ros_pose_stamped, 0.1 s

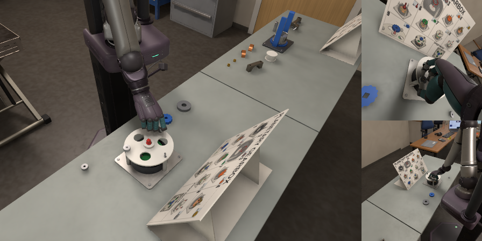R 413 -65 864, 1 0 -100, 100 0 1, 6, tips 14 33 107, 22 63 109, 6 45 70, -10 42 62, -22 41 56. Base. Camera 941 -363 1518, -56 43 -71, 56 83 7
pose: {position: {x: 0.4132, y: -0.0653, z: 0.8644}, orientation: {x: 0.707, y: 0.708, z: 0.002, w: 0.001}}
gripper: {position: 0.0064}
thumb: {thumb_x: 0.0139, thumb_y: 0.0325, thumb_z: 0.1071}
index: {index_x: 0.0216, index_y: 0.0632, index_z: 0.1092}
middle: {middle_x: 0.0064, middle_y: 0.0446, middle_z: 0.0700}
ring: {ring_x: -0.0097, ring_y: 0.0419, ring_z: 0.0623}
little: {little_x: -0.0217, little_y: 0.0409, little_z: 0.0557}
base: {forward: 0.0000, left: 0.0000, turn_left: 0.000}

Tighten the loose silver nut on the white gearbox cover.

pose: {position: {x: 0.4139, y: -0.0659, z: 0.8637}, orientation: {x: 0.707, y: 0.707, z: 0.001, w: 0.001}}
gripper: {position: 0.0000}
thumb: {thumb_x: 0.0181, thumb_y: 0.0368, thumb_z: 0.1042}
index: {index_x: 0.0190, index_y: 0.0571, index_z: 0.1061}
middle: {middle_x: 0.0065, middle_y: 0.0446, middle_z: 0.0697}
ring: {ring_x: -0.0098, ring_y: 0.0419, ring_z: 0.0620}
little: {little_x: -0.0213, little_y: 0.0409, little_z: 0.0552}
base: {forward: 0.0001, left: 0.0000, turn_left: 0.000}
